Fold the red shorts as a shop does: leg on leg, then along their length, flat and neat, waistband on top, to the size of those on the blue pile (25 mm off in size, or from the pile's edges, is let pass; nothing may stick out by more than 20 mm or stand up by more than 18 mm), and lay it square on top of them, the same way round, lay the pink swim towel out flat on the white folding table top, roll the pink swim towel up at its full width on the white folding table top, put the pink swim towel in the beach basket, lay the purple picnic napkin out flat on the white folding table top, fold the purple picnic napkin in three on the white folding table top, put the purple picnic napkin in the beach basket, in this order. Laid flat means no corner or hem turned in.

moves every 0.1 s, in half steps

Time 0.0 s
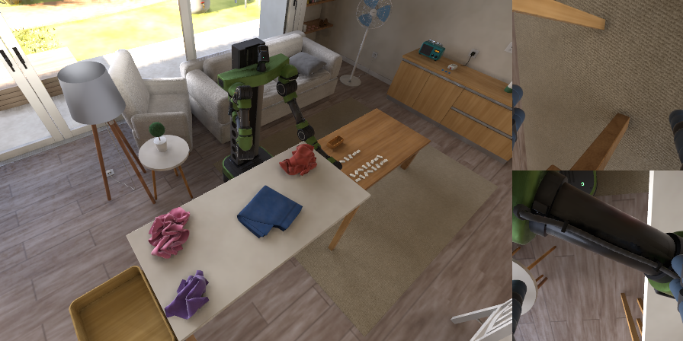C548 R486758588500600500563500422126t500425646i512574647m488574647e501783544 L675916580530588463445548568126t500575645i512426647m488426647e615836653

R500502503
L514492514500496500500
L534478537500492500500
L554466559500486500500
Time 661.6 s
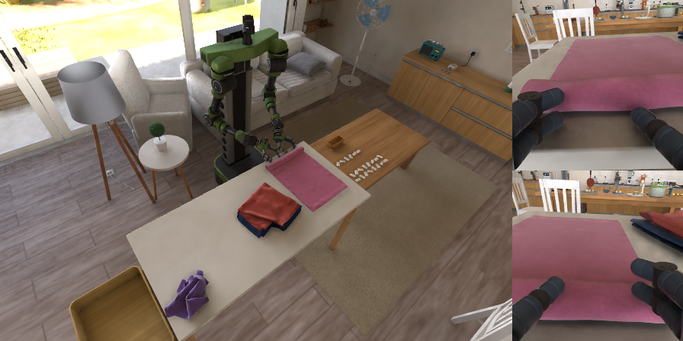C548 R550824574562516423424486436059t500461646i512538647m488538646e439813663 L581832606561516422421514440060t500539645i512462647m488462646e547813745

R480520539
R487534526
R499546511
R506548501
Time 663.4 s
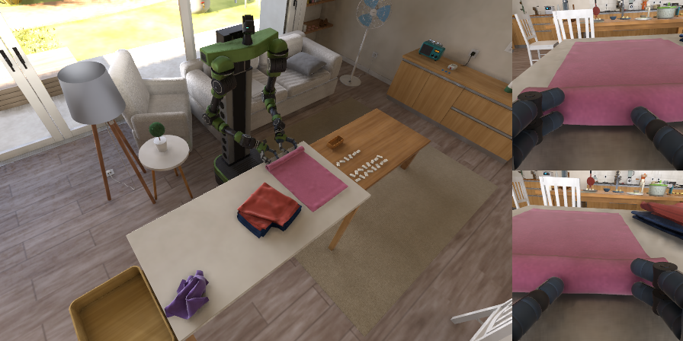C548 R549831576562516423424486436060t500461645i512538647m488538646e438813664 L583831603561516422421513440060t500539645i512462647m488462646e546815742

R516492488 L518496491
R516492488 L518498491
R516492488 L518498491
R514494489 L519498488
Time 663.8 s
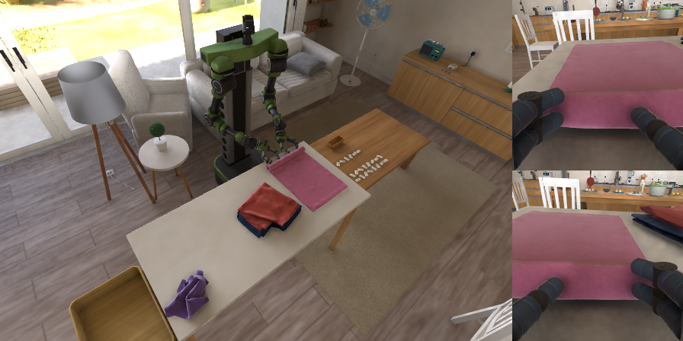C548 R551829574562516423424486436060t500461645i512538647m488538646e440814663 L585829601561516422421513440060t500539645i512462647m488462646e546816740

R514494489 L519498488
R516494488 L520500487
R517496486 L520502487
R519496485 L522500485
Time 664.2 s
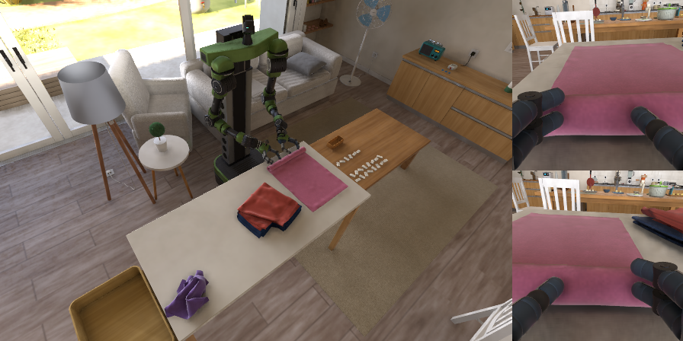C548 R552827571562516423424486436060t500461645i512538647m488538646e443815661 L586827598561516422421513440060t500539645i512462647m488462646e546817737

R518498484 L520500484
R518496484 L519500485
R514498486 L517502489
hold
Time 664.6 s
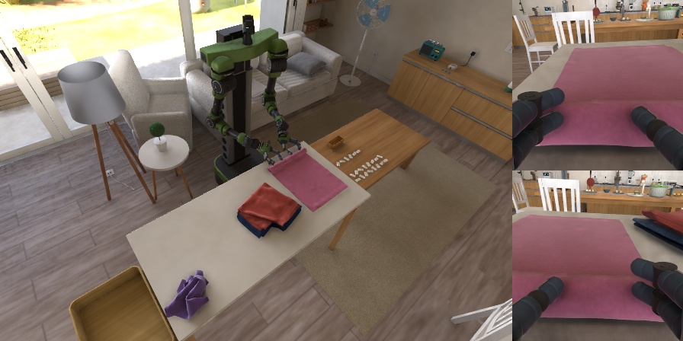C548 R554826569562516423424486436060t500461645i512538647m488538646e445816659 L588826596561516422421513440060t500539645i512462647m488462646e546817734

L510506497
R506502501
hold
hold
R509504495 L510506497
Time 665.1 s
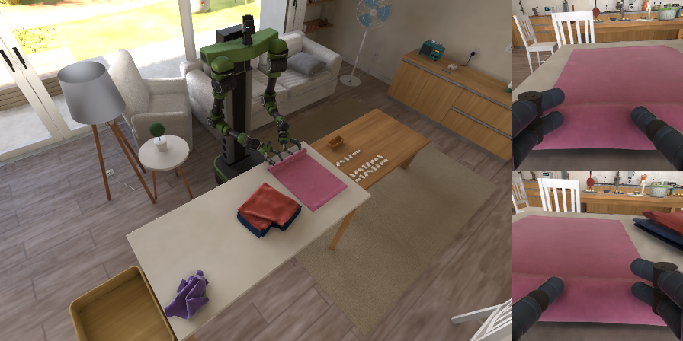C548 R555826568562516423424486436060t500461645i512538647m488538646e446816659 L589826595561516422421513440060t500539645i512462647m488462646e546818733

R514506492 L517508492
R517508486 L520508487
R518508484 L520510484
R518508484 L519508482
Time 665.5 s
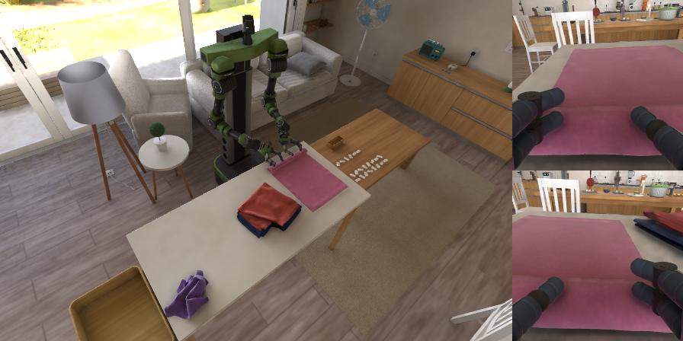C548 R556827566562516423424486436060t500461645i512538647m488538646e448817657 L590827593561516422421514440060t500539645i512462647m488462646e547818731

R519506482 L519508482
R519504482 L521508481
R519504482 L521508481
R521504481 L521506481
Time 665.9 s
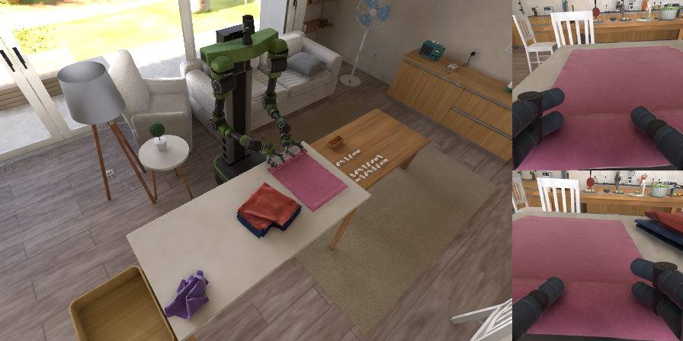C548 R559827564562516423424486436060t500461645i512538647m488538646e451818655 L593827590561516422421513440060t500539645i512462647m488462646e548819727

R521504481 L521506481
R519504480 L521506481
R518504481 L521506481
R518504481 L519506482
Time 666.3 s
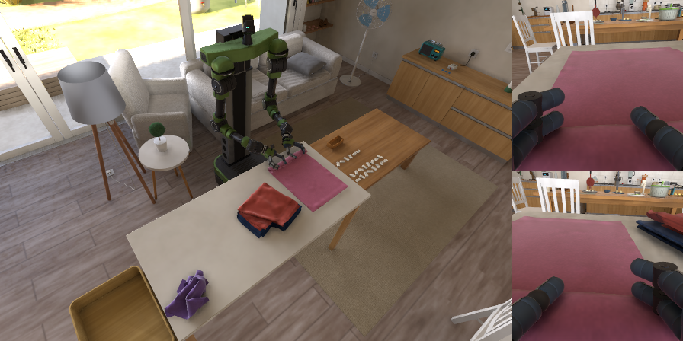C548 R561827560562516423424486436060t500461645i512538647m488538646e454819652 L595827587561516422421514440060t500539645i512462647m488462646e549820723

R516504482 L520506484
R514502486 L516506488
R509504493
hold
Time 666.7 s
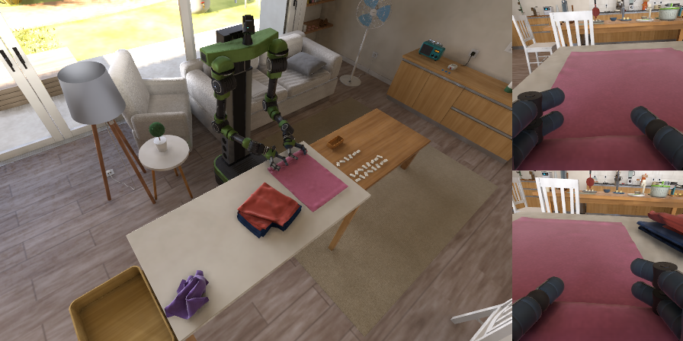C548 R563827558562516423424486436060t500461645i512538647m488538646e456820650 L597827584561516422421513441060t500539645i512462647m488462646e549820721

L506506501
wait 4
L507508502
hold
hold
hold
R499488506508500507500 L499492506508502507500
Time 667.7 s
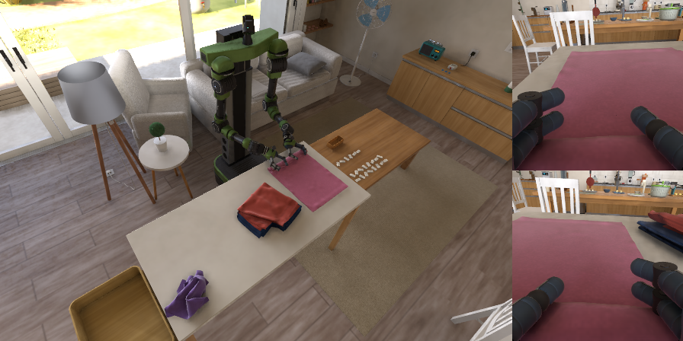C548 R563827558562516423424486436060t500461645i512538647m488538646e456820650 L597827584561516422421513440060t500539645i512462647m488462646e549820721

R494476512514500512500 L493482513514502512500
R481476528 L484482531
R469486542509502508500 L475492545509500508500
R462498553 L467500554
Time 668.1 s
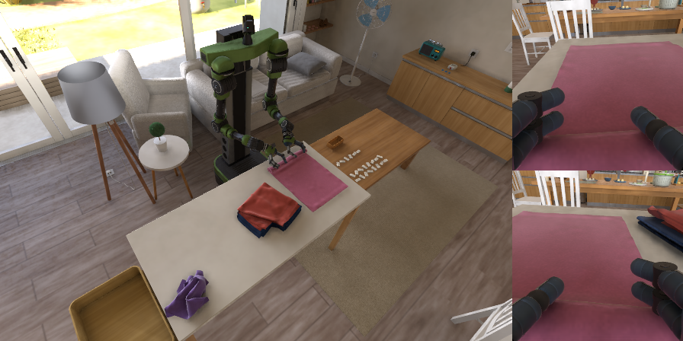C548 R560824561561524424425487435060t500461645i512538647m488538646e454819652 L594824588559524423420513442060t500539645i512462647m488462646e548820723

R461500557 L463502557
R461502557 L463506557500500500500
R462506555 L465510556
R469520545 L473526547
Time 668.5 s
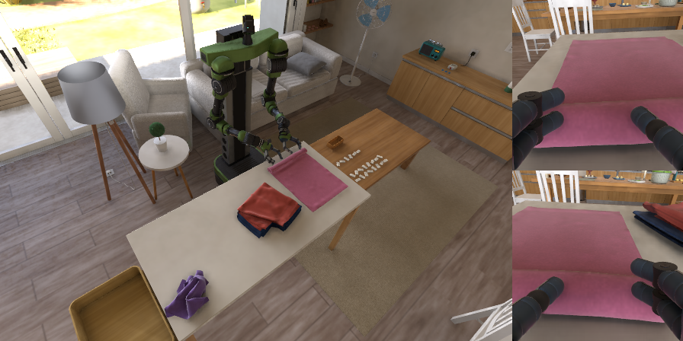C548 R553824570560525424425486436060t500461645i512538647m488538646e445816659 L587824597560524423420513442060t500539645i512462647m488462646e546817734

R479538532 L482542535
R492550516 L496552518
R502552503 L504554505
R509538498 L510540500
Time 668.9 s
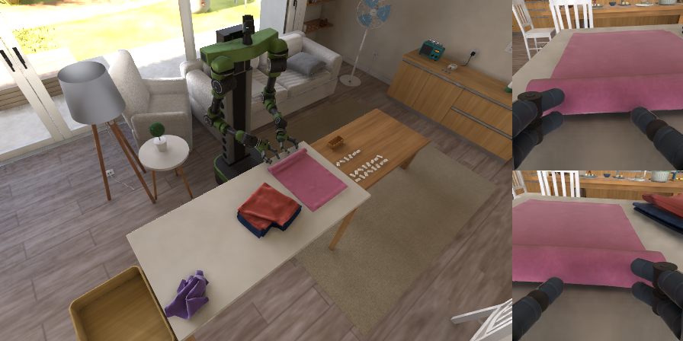C548 R550830574560524424425486436060t500461645i512538647m488538646e441814662 L584830601560524423420513442060t500539645i512462647m488462646e546816739

L510526500
R506510501
hold
hold
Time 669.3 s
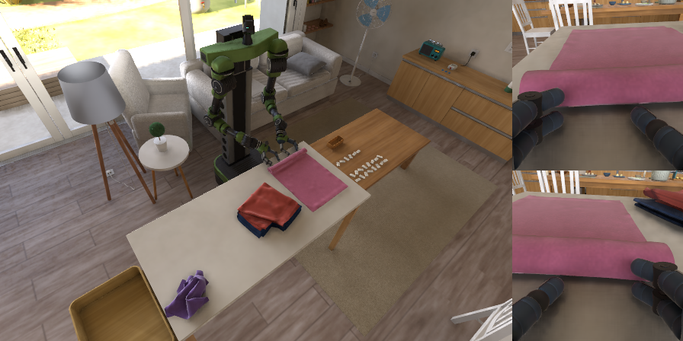C548 R550833574560524424425486436060t500461645i512538647m488538646e441814662 L585833601560524423420513442060t500539645i512462647m488462646e546816739

hold
hold
hold
L506506501
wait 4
R508502497 L512504499
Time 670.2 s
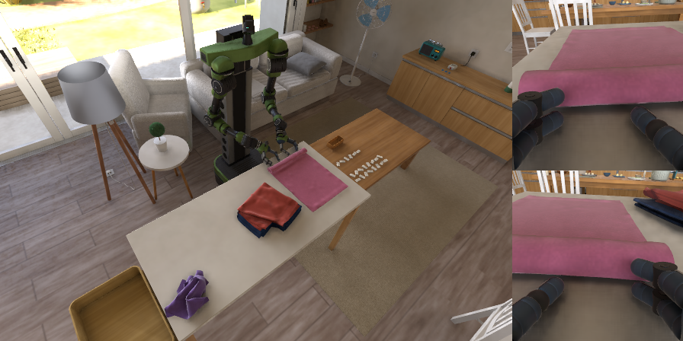C548 R550833574560524424425486436060t500461645i512538647m488538646e441814662 L584833601560524423420513442060t500539645i512462647m488462646e546816739

R511500494 L513504494
R512498493 L517502492
R514498492 L515502490
R513496490 L517498489
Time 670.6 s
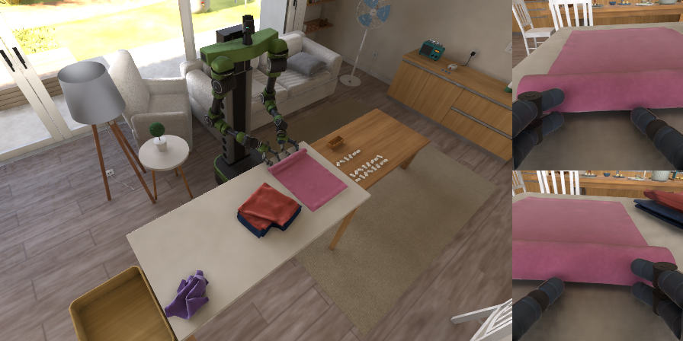C548 R552832572560524424425487436060t500461645i512538647m488538646e442815661 L586832599560524423420513442060t500539645i512462647m488462646e546816737

R514492489 L516496488
R514490489 L516492488
R516488488 L516492488
R514490489 L517494489
